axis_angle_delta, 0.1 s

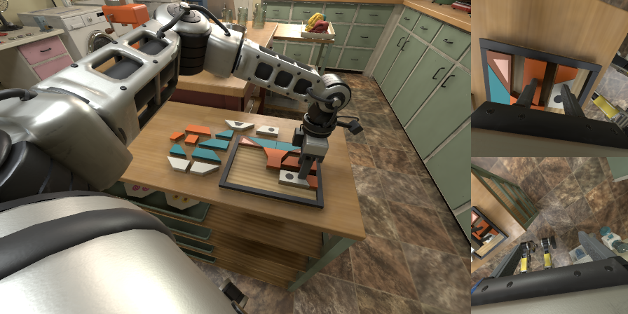R 479 -237 314, 0 0 -100, 0 -100 0, 110. L 477 117 49, -6 -3 -100, -91 -41 7, 47. Base. Head 39 46. Camera 102 51 435, 54 44 -72, 63 -78 0

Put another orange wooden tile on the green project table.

right position: 0.0 0.0 0.0
left position: 0.9 0.4 1.0; rotation: 0.51 -0.86 -0.03 1.5
base: 0.0 0.0 0.0
head: -0.2 0.0
